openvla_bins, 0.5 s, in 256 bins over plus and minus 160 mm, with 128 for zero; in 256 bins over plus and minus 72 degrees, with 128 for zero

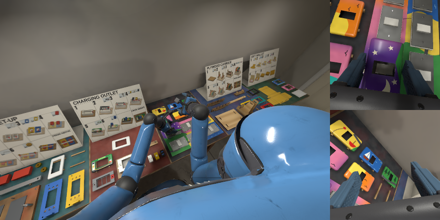R 110 -49 703, -22 -27 94, 27 -94 -21, 94. L 53 117 753, 59 29 76, 41 70 -58, 69. Base. Camera 728, 0 -64 -77

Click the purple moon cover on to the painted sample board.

128 128 128 128 128 128 255 130 137 139 128 128 128 152 128 128 128
